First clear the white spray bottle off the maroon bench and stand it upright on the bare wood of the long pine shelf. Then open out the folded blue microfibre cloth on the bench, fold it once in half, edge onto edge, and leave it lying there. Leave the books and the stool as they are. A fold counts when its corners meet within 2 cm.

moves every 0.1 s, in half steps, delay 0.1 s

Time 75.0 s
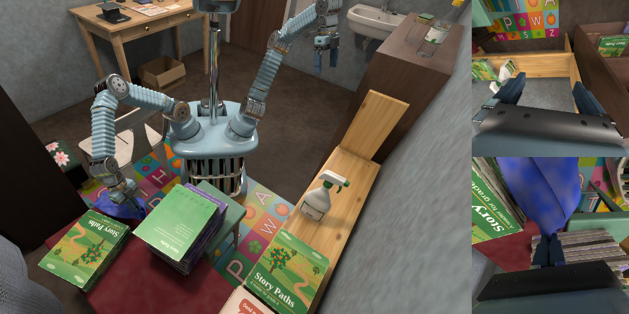C546 R414724383534592482546500589007e386638465 L603616494521594473579500561094e562618557

R501496499
hold
hold
hold
R500506497
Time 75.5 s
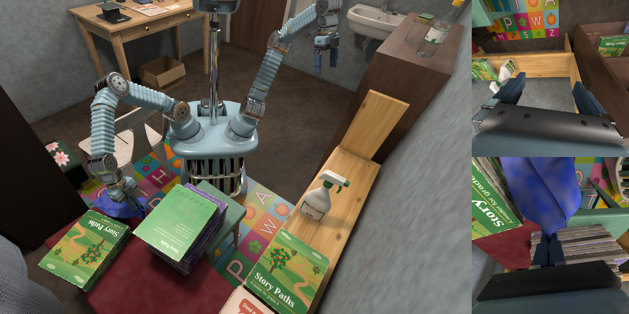C546 R415722383536592482546500589007e386637466 L603616494521594473579500561094e562618557

R510520493499500499500
R524536487499500496500
R532550484499500496500
R534558483499500496500
R530566487
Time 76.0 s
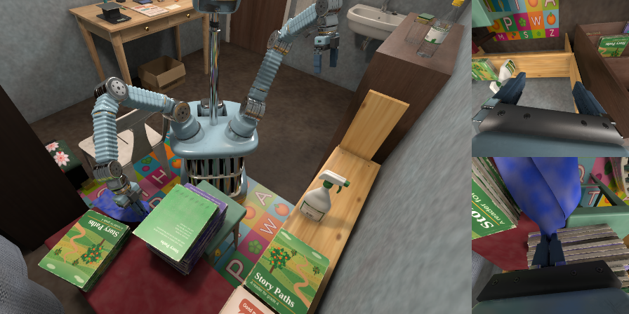C546 R420729381538591481546500589007e386640462 L603616494521594473579500561094e562618557

R521570493499500499500
R511564497
R504552501
R499544501
R496536501500500500533
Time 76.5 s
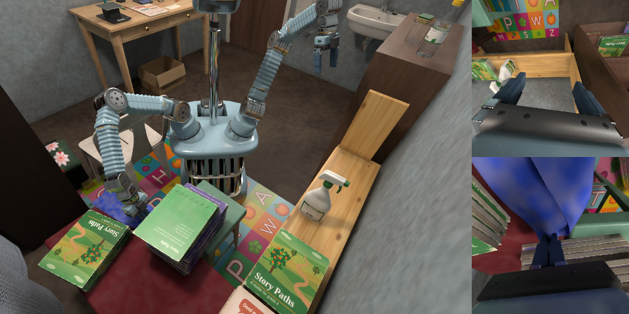C546 R424744380539590480546500589007e385648456 L603616494521594473579500561094e562618557

R497524500
R497510500
R499504499
hold
hold
R494486500
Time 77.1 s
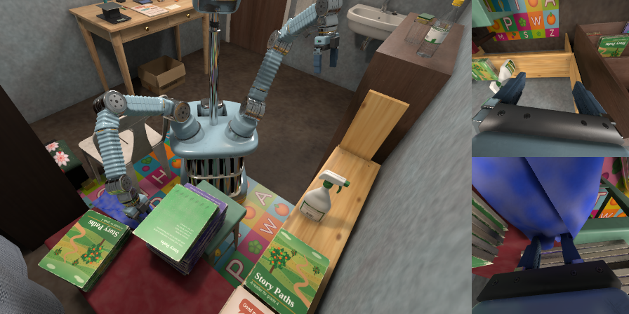C546 R424747380539590480546500589040e384650455 L603616494521594473579500561094e562618557

R490464504500500500497
R480446511501500504500
R470436516504500507500
R461430520507500510500
R452432523509500514500
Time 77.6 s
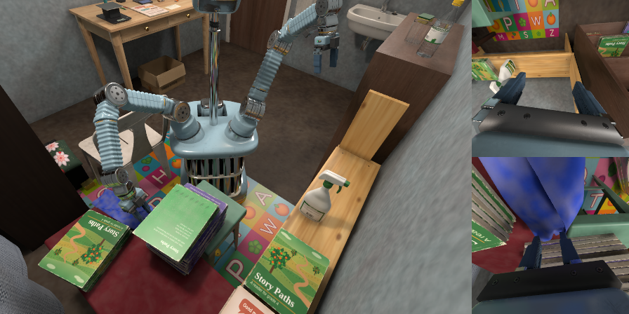C546 R420737383536591481546500589037e385643460 L603616494521594473579500561094e562618557

R451438524509500517500
R458446523510500515497
R466458517509500511500
R475472512506500508500
R486490506
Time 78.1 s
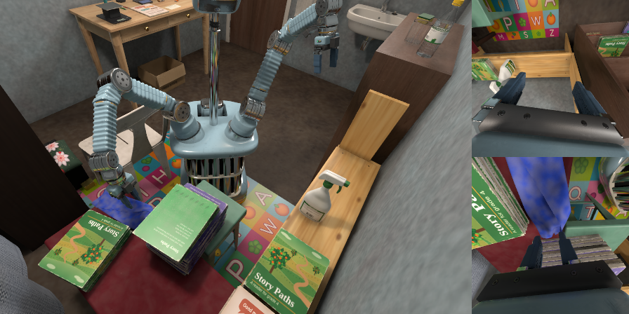C546 R410720389525596487547500589034e389633468 L603616494521594473579500561094e562618557

hold
R499504499
hold
hold
R480518506501494504500
R459536516503488508500
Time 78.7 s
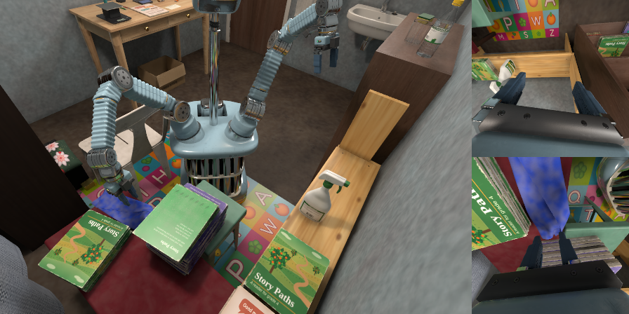C546 R408719390523597488546500589034e390632469 L603616494521594473579500561094e562618557

R438554526504484513500
R427562532507480516500
R421564535507480516500e479514504
R425560530504482516500e480512506
R441546523504486513500e487508504
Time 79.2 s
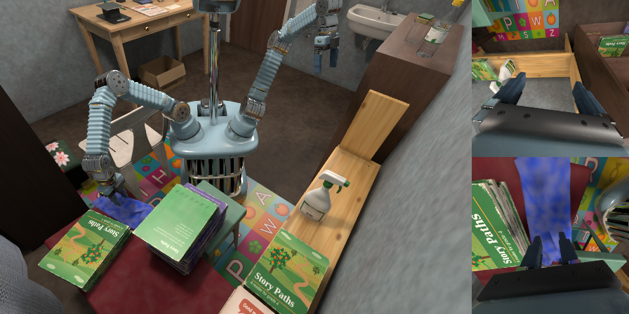C546 R391732398512599496532500595034e386636468 L603616494521594473579500561094e562618557

R459534516504488510500
R477520509
hold
hold
hold
R499504499
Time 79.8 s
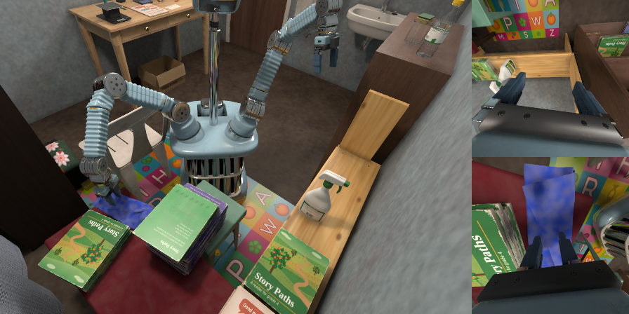C546 R383738401507600498525500597034e383638468 L603616494521594473579500561094e562618557

R499508499
R497522497501494504500
R494536497501488510500
R494546497501488510500
R496546499501490507500
R499542499501494504500
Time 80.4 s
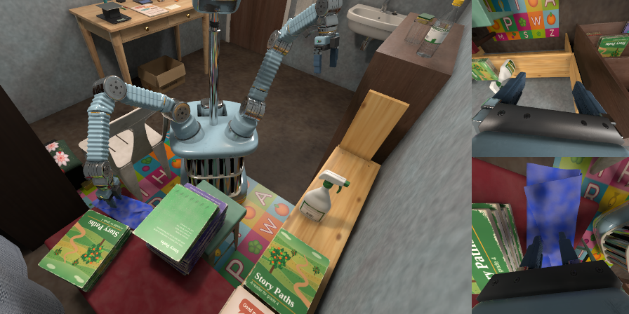C546 R383743401502600500519500598034e383640465 L603616494521594473579500561094e562618557

R499536499
R499522499
R499510499
R499506499500500500497
R499506499500500500490
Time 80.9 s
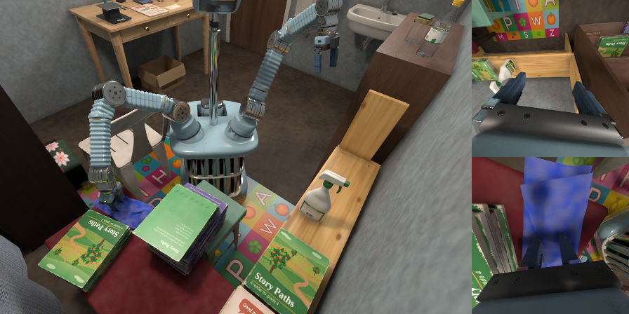C546 R383750401500600500517500599034e382643463 L603616494521594473579500561094e562618557

hold
R499506499500500500497
hold
R500506497500500500493
hold
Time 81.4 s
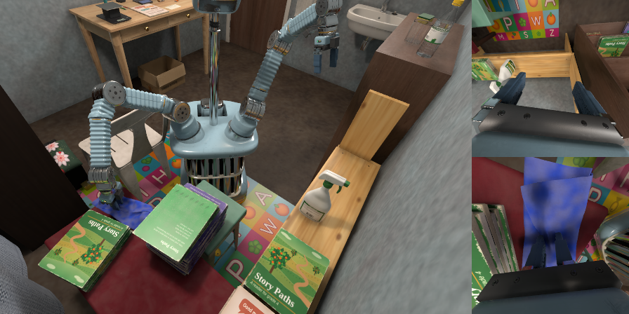C546 R383750401500600500517500599022e382643463 L603616494521594473579500561094e562618557

hold
hold
R499506499500500500492
hold
hold
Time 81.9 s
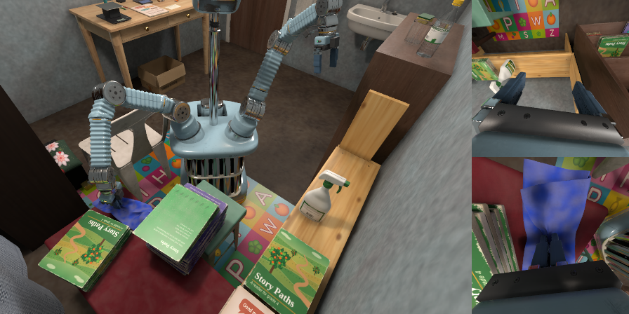C546 R383750401500600500517500599008e383643463 L603616494521594473579500561094e562618557

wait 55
R499506499500500500508
hold
hold
hold
R499502499
R499496499
R500494497
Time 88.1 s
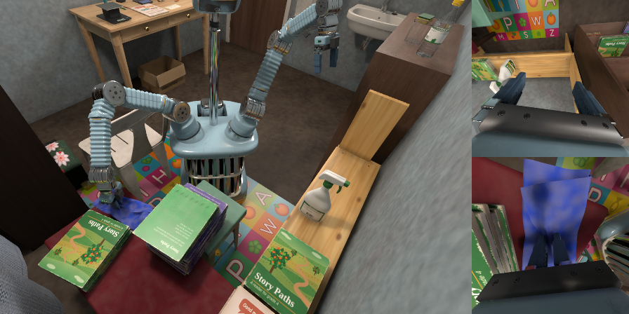C546 R382750401500600500517500599016e383643463 L603616494521594473579500561094e562618557

R500496497
hold
hold
R499504499500500500484
hold
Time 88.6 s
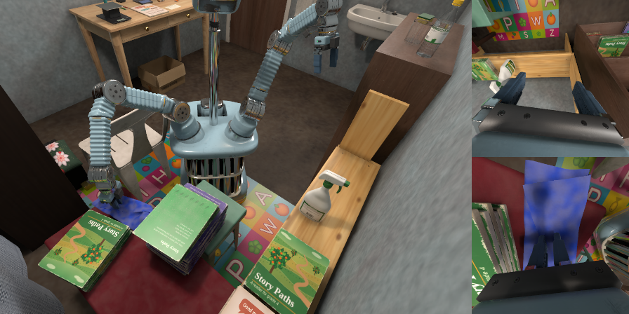C546 R383748401500600500517500599016e383642463 L603616494521594473579500561094e562618557

hold
hold
hold
hold
R499504499500500500530
hold
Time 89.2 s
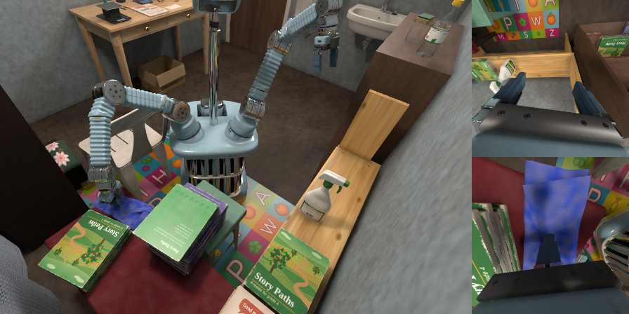C546 R382748401500600500517500599000e383642463 L603616494521594473579500561094e562618557

hold
hold
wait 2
R500508500
R500512503
R500512506501500499492
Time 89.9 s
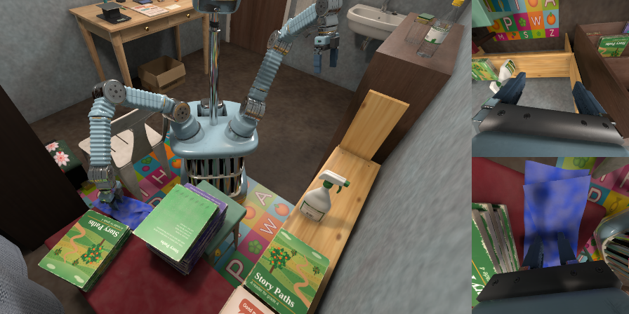C546 R382748401500600500517500599030e383642463 L603616494521594473579500561094e562618557

R500508503
R500506500
hold
R499504499500500500492
hold
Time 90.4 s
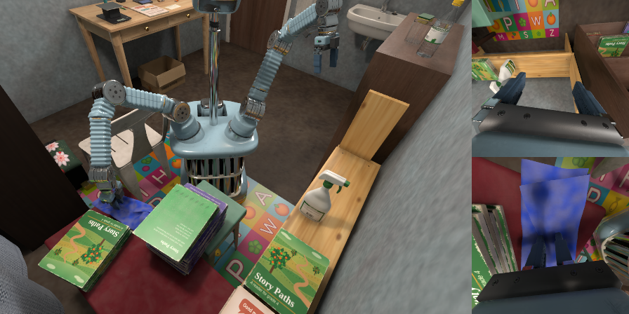C546 R383750402500600500517500599022e383643463 L603616494521594473579500561094e562618557

hold
hold
R499504499500500500494
hold
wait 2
R499506499500500500495
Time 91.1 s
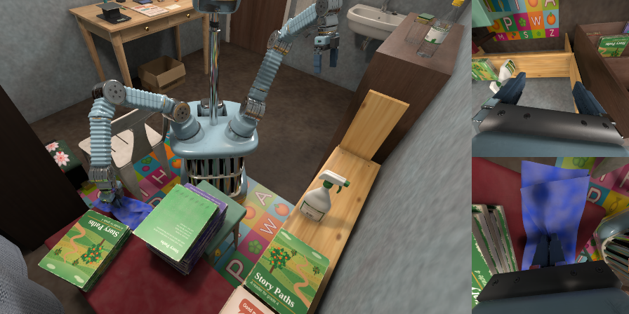C546 R383749402500600500517500599007e383643463 L603616494521594473579500561094e562618557

hold
hold
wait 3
R500490503
R501474510
R503466517500504500500
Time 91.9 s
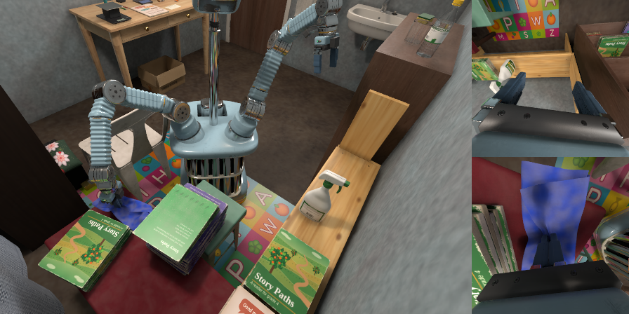C546 R383749402500600500517500599005e383642464 L603616494521594473579500561094e562618557

R503468520501510499500
R502472521501510499500
R500478517500508500500
R501490510
hold
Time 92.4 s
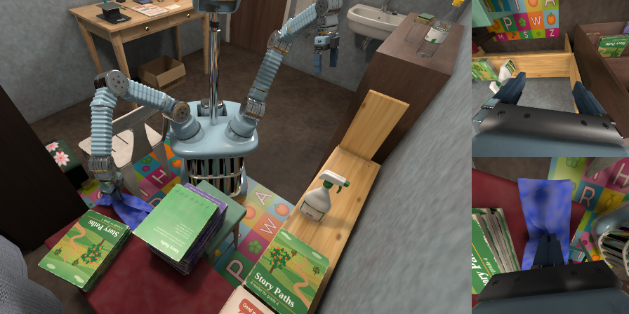C546 R384740407500600500522500597005e385635470 L603616494521594473579500561094e562618557

hold
hold
R498514479501496499500
R498524462500490500500
R500534458500490500500
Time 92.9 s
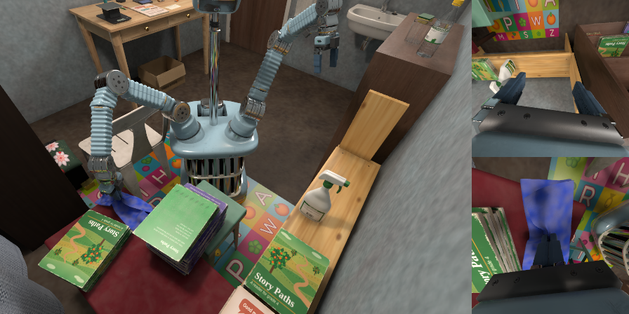C546 R384741405500600500521500598005e385635469 L603616495521594473579500561094e562618557

R501536465500492500500
R503538475
R501536482499498501527
R500524489
hold
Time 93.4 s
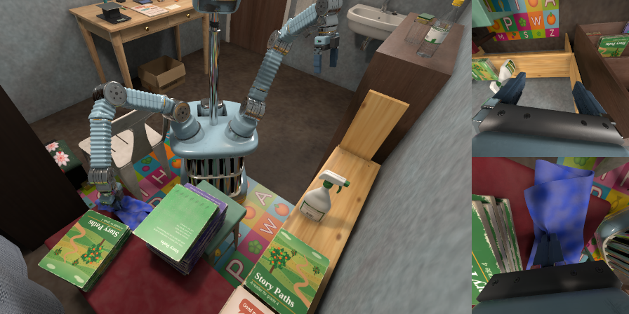C546 R384749398500600500516500599005e384643461 L603616494521594473579500561094e562618557

hold
hold
hold
hold
hold
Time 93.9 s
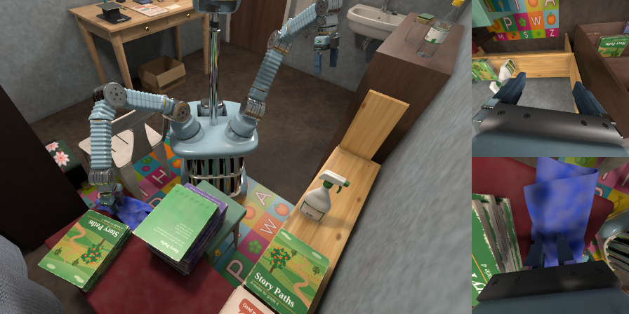C546 R384749398500600500516500599031e384644461 L603616494521594473579500561094e562618557

hold
hold
R501484499
R508464497500502497500
R532450493499506493500
R556450488498508487500
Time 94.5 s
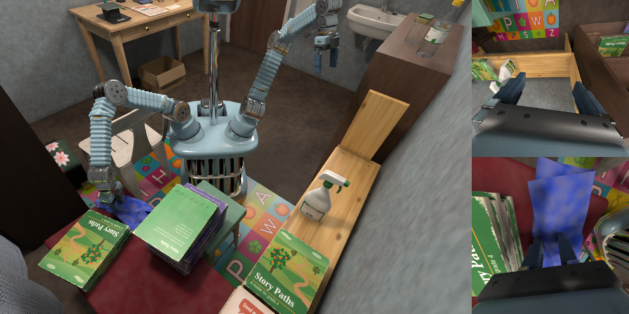C546 R385744398501600500518500598032e384642462 L603616494521594473579500561094e562618557

R571456485498510484500
R569466484498512484500
R555476487498510487500
R540484491499506490500
R521494496
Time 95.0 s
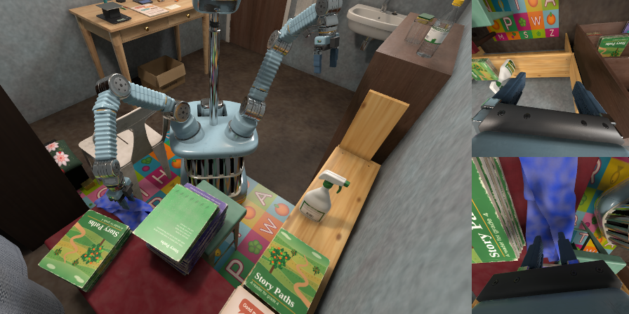C546 R402733394512599497526500597032e388637464 L603616494521594473579500561094e562618557

hold
hold
hold
R500522500501498504503
R503538500503498511504e507506487
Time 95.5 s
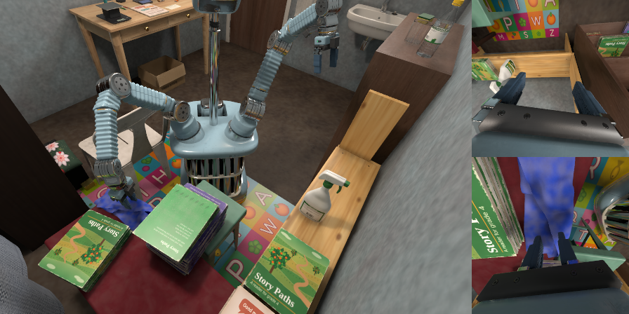C546 R403733394513599496527500596032e388636464 L603616494521594473579500561094e562618557

R507550501503496517500e513508479
R507552501504496518500
R506548500504496513500
R503542500501498507500
R500536500
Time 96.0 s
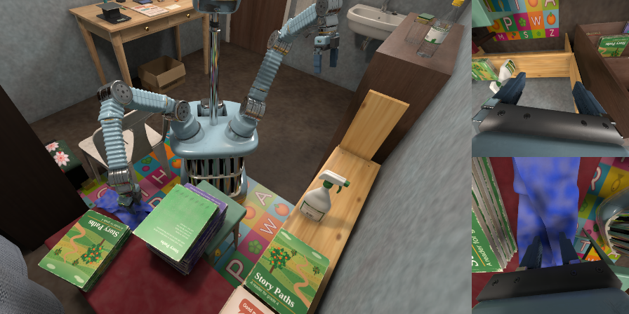C546 R405744395501600500523500597036e391640458 L603616494521594473579500561094e562618557

R499530499
R499518499
hold
R499504499
R499504499501500501490
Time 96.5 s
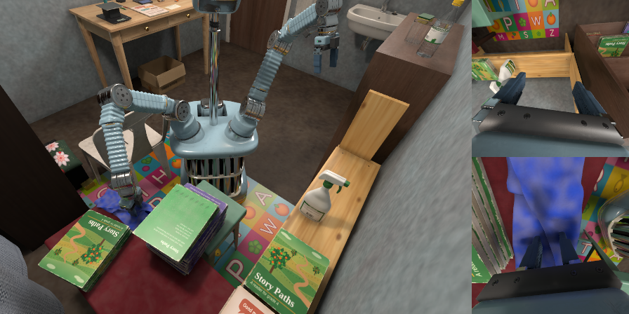C546 R405749395500600500523500597036e391642456 L603616494521594473579500561094e562618557

hold
R500504497
hold
hold
R499504499500500500492
hold
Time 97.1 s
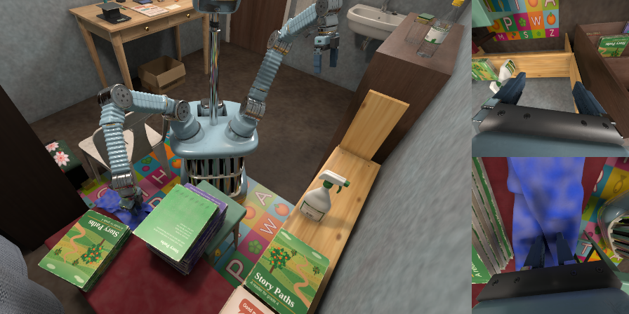C546 R405749395499600500523500597019e391643455 L603616494521594473579500561094e562618557

hold
hold
R499504499500500500491
hold
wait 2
R500504500501500499495
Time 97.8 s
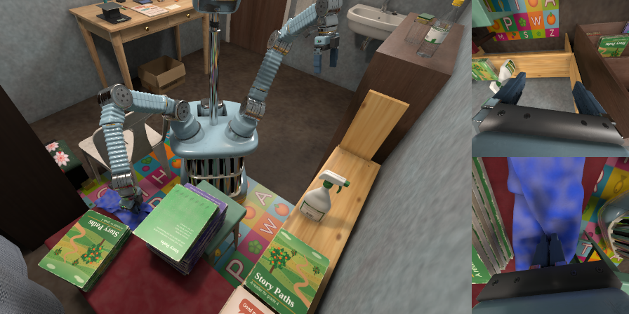C546 R405749395499600500523500597007e391643455 L603616494521594473579500561094e562618557

hold
hold
hold
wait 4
R501482501
R504460504
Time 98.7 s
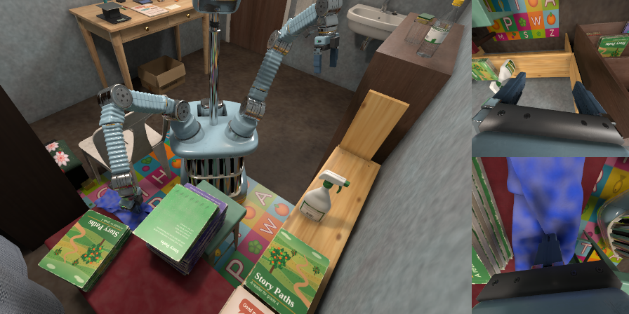C546 R405749395500600501523499597002e391643455 L603616494521594473579500561094e562618557

R507444513500502500500
R511444520500506500500
R514446528500508500500
R519454538501510499500
R522476547501512499500
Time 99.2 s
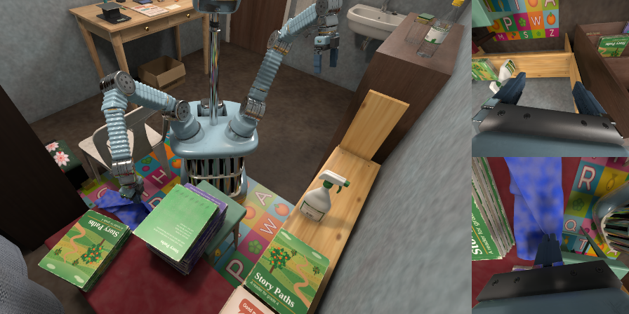C546 R408734400499600499528501596002e393633463 L603616494521594473579500561094e562618557

R526502554501512499500
R527522555501512499500
R526534551501510499500
R520548542503508500500
R516558535501506501500
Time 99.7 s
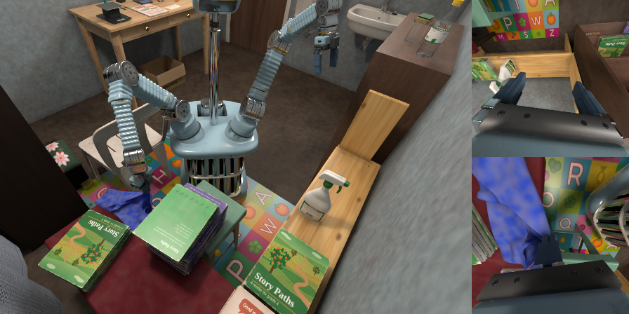C546 R415736414500600500537500593002e396627470 L603616494521594473579500561094e561618557

R510552527500504500500
R509540520
R504524510501502499500
hold
hold
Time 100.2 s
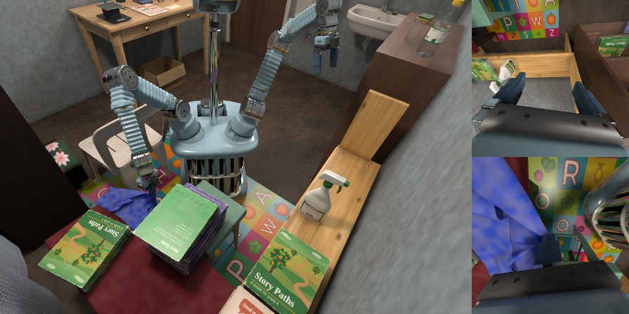C546 R418746419500600500540500592002e396629467 L603616494521594473579500561094e562618557

hold
hold
R500504500500500500528
hold
hold
R499502499
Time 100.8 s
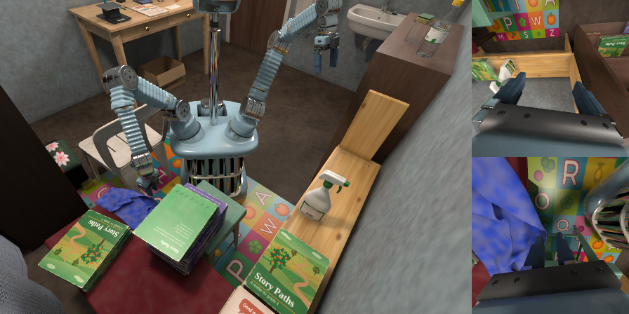C546 R418746419500600500540500592030e396629467 L603616494521594473579500561094e562618557

hold
R496484499
R493460501
R476440499499496499500
R452436492500492497500
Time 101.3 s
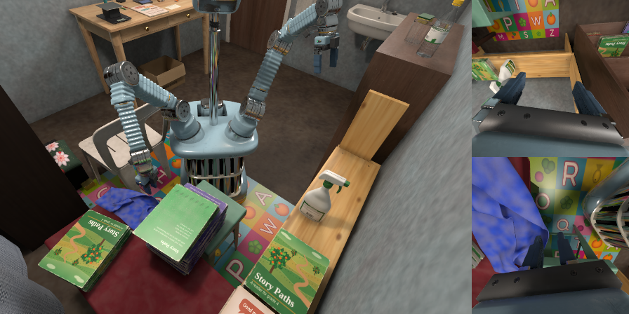C546 R417740420500600500540500592030e397626470 L603616494521594473579500561094e562618557

R428448479499486496500
R408466471500482494500
R395482467500480494500
R392492467500480494500
R399508471499480496500
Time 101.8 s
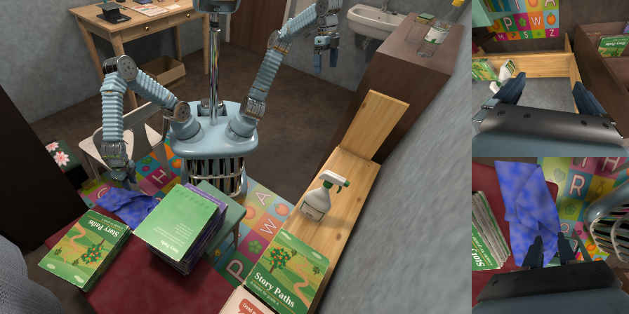C546 R395728414504600500526499597030e393624478 L603616494521594473579500561094e562618557

R406526472497482497500e462530490
R423530478499486499500e466530492
R445526485500490500500
R470514490
R487508496
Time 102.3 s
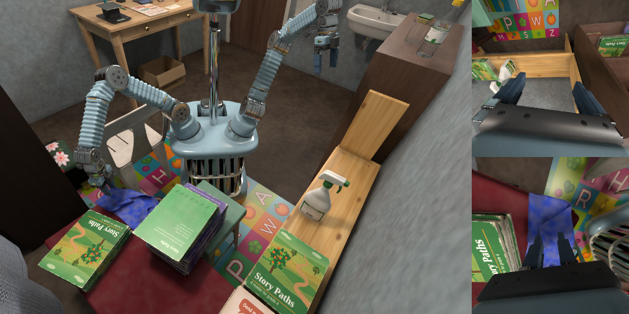C546 R376733409507600500513499599030e384633475 L603616494521594473579500561094e562618557

hold
hold
R500512497500506500500
R500520497500514503500
R501530499501524504500
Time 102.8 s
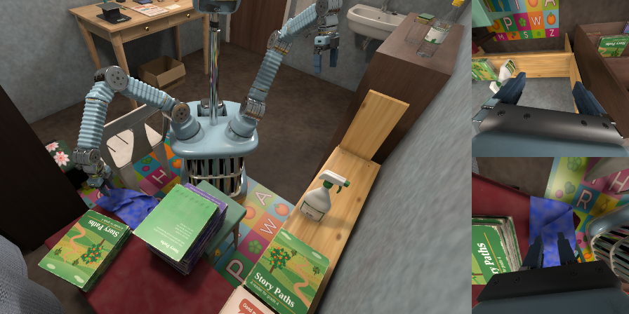C546 R375734409506600499516500599030e384633474 L603616494521594473579500561094e562618557

R501536499503530506500
R503540497503532506500
R503540497501530507500
R503538500501524504500
R501536499500516503500
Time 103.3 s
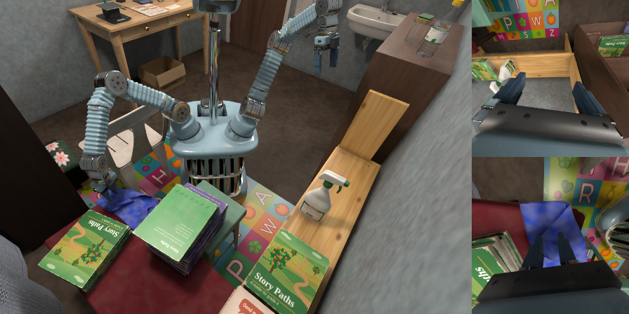C546 R376743409501600500541500591030e384636470 L603616494521594473579500561094e562618557

R499536499500510503500
R500534497
R499522499
R499510499
hold
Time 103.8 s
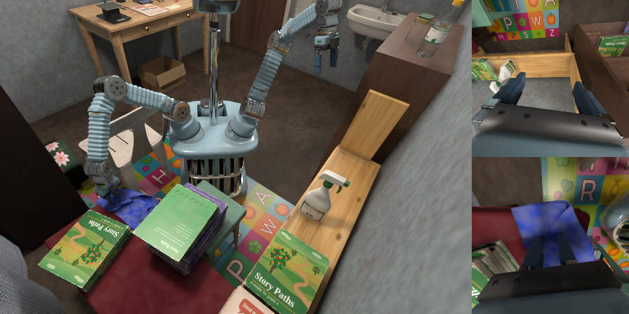C546 R376749409500600500546500589030e384639466 L603616494521594473579500561094e562618557

R499504499500500500492
hold
hold
hold
R499504499501500499493
hold
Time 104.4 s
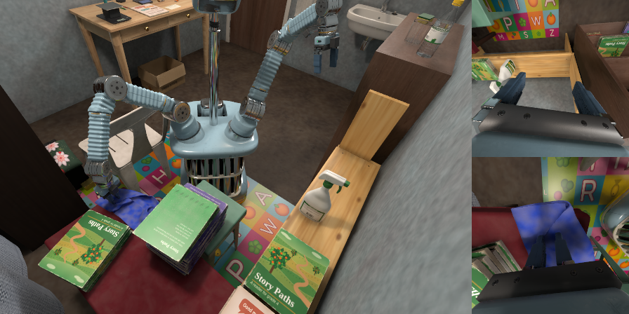C546 R376749409499600500547500589022e384639467 L603616494521594473579500561094e562618557

hold
hold
R501504499500500500494
hold
R499504499
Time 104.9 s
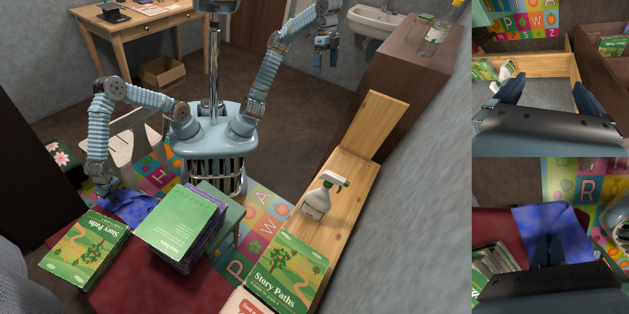C546 R376749409500600500547500589008e384639466 L603616494521594473579500561094e562618557

hold
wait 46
R499504499500500500495
hold
hold
hold
